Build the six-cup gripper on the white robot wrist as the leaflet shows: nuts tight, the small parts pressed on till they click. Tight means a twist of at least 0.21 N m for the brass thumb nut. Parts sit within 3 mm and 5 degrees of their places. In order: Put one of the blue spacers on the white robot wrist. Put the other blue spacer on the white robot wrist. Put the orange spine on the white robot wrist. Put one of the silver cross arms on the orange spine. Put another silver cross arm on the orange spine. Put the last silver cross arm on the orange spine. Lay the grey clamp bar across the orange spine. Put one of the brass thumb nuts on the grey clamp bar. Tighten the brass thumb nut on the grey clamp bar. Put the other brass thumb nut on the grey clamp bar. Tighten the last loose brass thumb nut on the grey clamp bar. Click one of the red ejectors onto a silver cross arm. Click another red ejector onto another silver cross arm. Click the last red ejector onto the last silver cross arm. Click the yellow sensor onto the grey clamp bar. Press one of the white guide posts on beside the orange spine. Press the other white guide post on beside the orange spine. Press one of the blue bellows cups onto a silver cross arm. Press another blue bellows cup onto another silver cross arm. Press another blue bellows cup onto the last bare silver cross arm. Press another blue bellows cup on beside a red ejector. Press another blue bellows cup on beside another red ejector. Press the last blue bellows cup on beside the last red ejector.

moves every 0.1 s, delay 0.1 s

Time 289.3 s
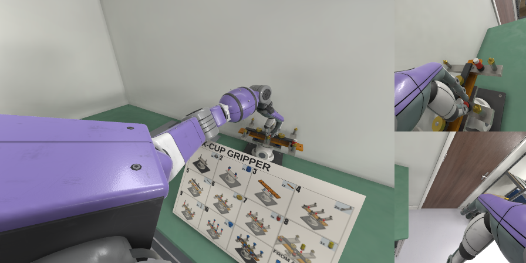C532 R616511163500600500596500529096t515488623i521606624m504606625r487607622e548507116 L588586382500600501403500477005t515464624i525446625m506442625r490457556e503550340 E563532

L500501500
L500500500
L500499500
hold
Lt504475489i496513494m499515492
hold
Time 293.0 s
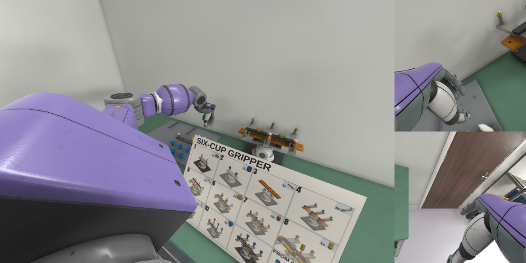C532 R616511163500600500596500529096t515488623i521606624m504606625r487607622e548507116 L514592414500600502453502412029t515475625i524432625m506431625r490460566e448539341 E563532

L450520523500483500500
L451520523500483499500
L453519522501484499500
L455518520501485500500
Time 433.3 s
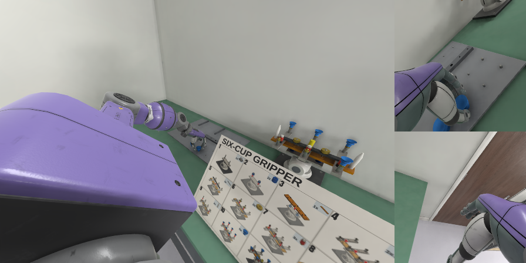C532 R616511163500600500596500529096t515488623i521606624m504606625r487607622e548507116 L503622402502600501409502460024t515474624i524435625m506435625r490460566e444539340 E563532

L500498500t500501500i500506500m500500499
L499493500t500493498i499503499m500503498r500500499
L499487500t501485496i499505498m499506497r500500497
L499482500
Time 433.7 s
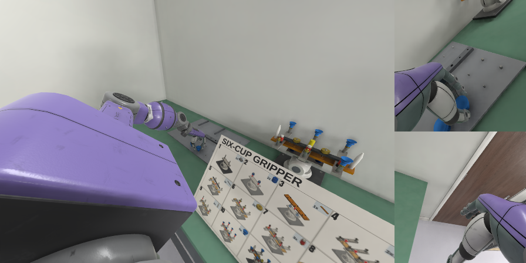C532 R616511163500600500596500529096t515488623i521606624m504606625r487607622e548507116 L503621402502600501409502460022t515474625i524438626m507437625r490460566e443539340 E563532

L500481500r500500497
L500484500i499507498m500507498r500500497
L500489501
Lr500500497
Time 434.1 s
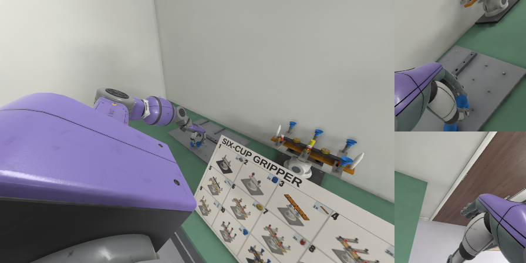C532 R616511163500600500596500529096t515488623i521606624m504606625r487607622e548507116 L503614402502600501409502460019t515471624i524437626m506437625r490459562e441536339 E563532

L500499500
L500500500t502486497r500499497
Lt502486496
L506498497t502485496i498508498r500499498
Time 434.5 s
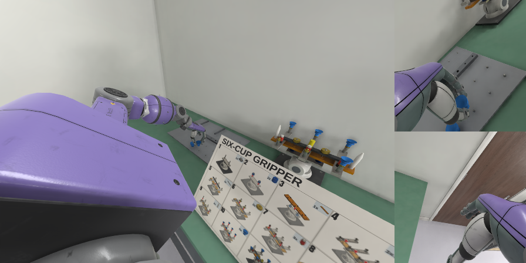C532 R616511163500600500596500529096t515488623i521606624m504606625r487607622e548507116 L503612402502600501409502460019t515471624i524438626m506437625r490459558e441535338 E563532

L516494492i498508497r500499498
L528489487m500507497r500499499
L537485483499501500500
L544482479
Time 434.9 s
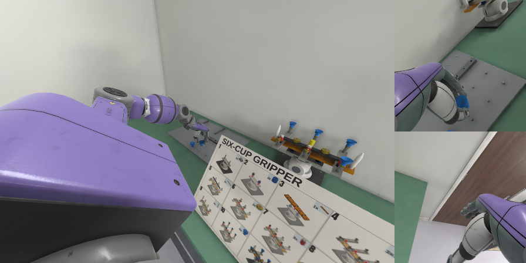C532 R616511163500600500596500529096t515488623i521606624m504606625r487607622e548507116 L509610399502600501409502460019t515471624i524438625m506437625r490458556e441535339 E563532

L548480477
L551480475t501484495r500499500
L551480475499501500500t501482494i499509497m500508497
L550480476
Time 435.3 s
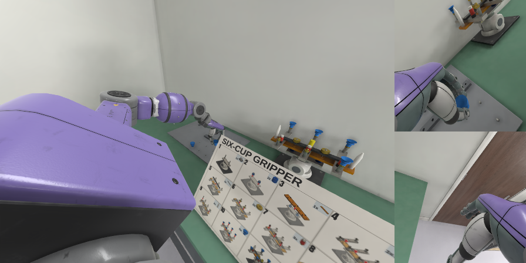C532 R616511163500600500596500529096t515488623i521606624m504606625r487607622e548507116 L528602390502600500408501461019t515471624i524438625m506437625r490457556e445538340 E563532

L548479478e527510508
L548478478i498509497
L547478478
L547480477499501500500
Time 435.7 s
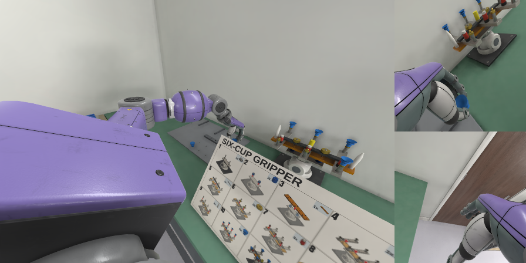C532 R616511163500600500596500529096t515488623i521606624m504606625r487607622e548507116 L548593380502600499408501461018t515471624i524438625m507437625r490457556e456543344 E563532

L549480477
L549481478
L550481478499501500500
L549480478e547498497
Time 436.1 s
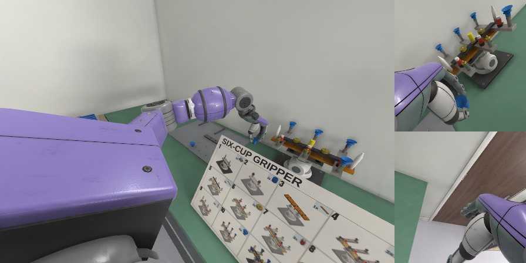C532 R616511163500600500596500529096t515488623i521606624m504606625r487607622e548507116 L569585370501600498408501462018t515471624i524438625m507437625r490457556e473547345 E563532

L547480479e547494495
L544481479
L543483479500501500500
L541484482
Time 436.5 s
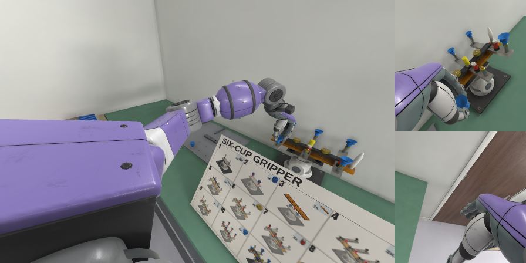C532 R616511163500600500596500529096t515488623i521606624m504606625r487607622e548507116 L588577361501600497407500463018t515471624i524438625m507437625r490457556e493545343 E563532

L541486481
L536492483500500500500
L529500486
L519506492500500500500
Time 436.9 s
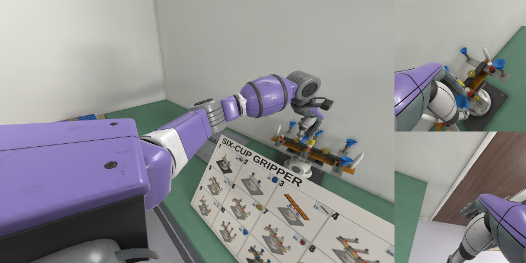C532 R616511163500600500596500529096t515488623i521606624m504606625r487607622e547507116 L605571354501600496407499463018t515471624i524438625m507437625r490457556e510542337 E563532

L510509496
L502509500
L500507500
hold
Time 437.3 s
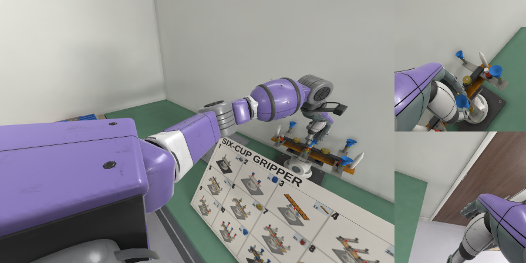C532 R616511163500600500596500529096t515488623i521606624m504606625r487607622e547507116 L610574351500600496407499463018t515471624i524438625m507437625r490457556e515543334 E563532

hold
hold
L500501500
hold
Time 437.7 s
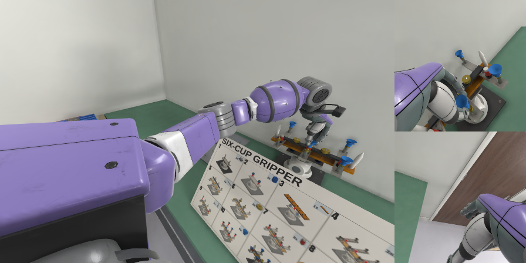C532 R616511163500600500596500529096t515488623i521606624m504606625r487607622e547507116 L610575351501600496407499463018t515471624i524438625m507437625r490457556e515543334 E563532

hold
L500502501
L501504501
L501505501t503482495
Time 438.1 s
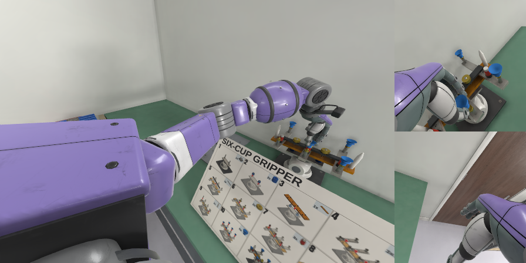C532 R616511163500600500596500529096t515488623i521606624m504606625r487607622e548507116 L610576352501600496407499463018t515471624i524438625m507437625r490457556e515544334 E563532

L500505500
L500505500
L500504500
L501503500
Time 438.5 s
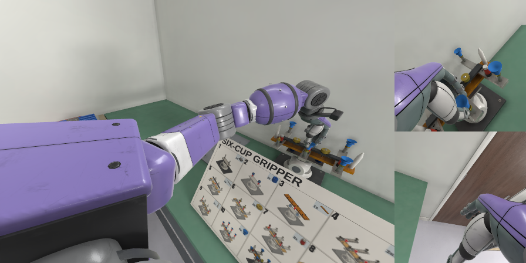C532 R616511163500600500596500529096t515488623i521606624m504606625r487607622e548507116 L610578352501600496407499463018t516471624i524438625m507437625r490457556e515544334 E563532

L501502500
hold
L500501500
hold
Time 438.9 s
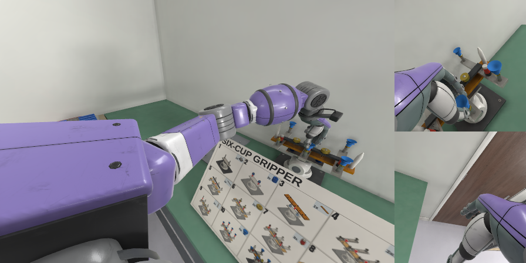C532 R616511163500600500596500529096t515488623i521606624m504606625r487607622e548507116 L611578352501600496407499463018t516471624i524438625m507437625r490457556e515545334 E563532

hold
Lt501486496i498507498m499506498
Lt500495499i499502499m500502499
Lt500501500i500499500m500499500
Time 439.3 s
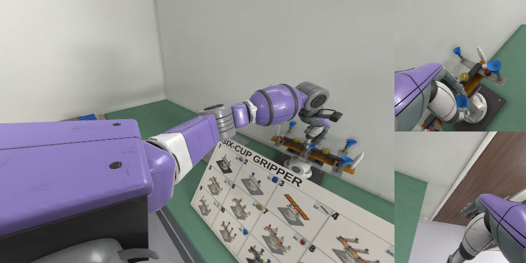C532 R616511163500600500596500529096t515488623i521606624m504606625r487607622e548507116 L610579352501600496407499463019t516471624i524437625m506437625r490457556e515545334 E563532

Lt500501500
Lt500501500i500498500m500498500
Lt500502500i500498500m500498500
Lt500505500i500493500m500493500r500501501
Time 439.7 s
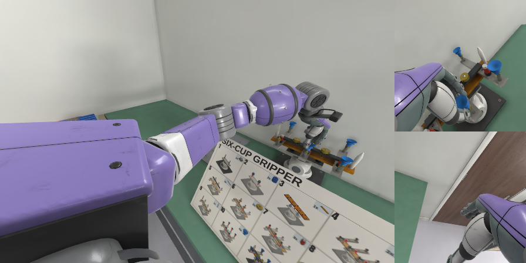C532 R616511163500600500596500529096t515488623i521606624m504606625r487607622e548507116 L610579352501600496407499463023t516473624i524435625m506435625r490457556e515545334 E563532

Lt500506500i500493500m500493500r500502505
Lt500504500r500503507
Lr500502506
L500499500r500501505
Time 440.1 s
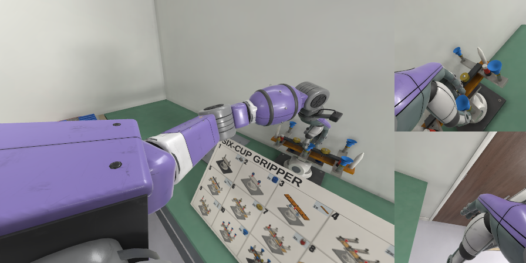C532 R616511163500600500596500529096t515488623i521606624m504606625r487607622e548507116 L610579352501600496407499463036t515479624i524428625m506428625r490459562e515545334 E563532

L500496499501500500500
L500492499502500499500
L499490499503500499500
L499491499503500499500
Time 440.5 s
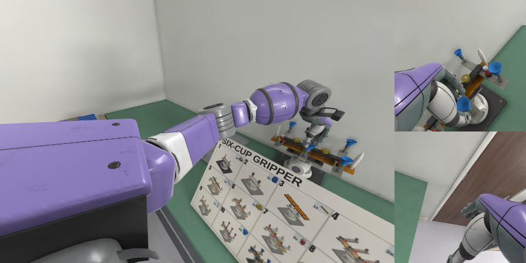C532 R616511163500600500596500529096t515488623i521606624m504606625r487607622e547507116 L610576352501600498407501463036t515479624i524428625m506428625r490460566e515544334 E563532

L499494499e497494502
L499496500501500500500
hold
hold
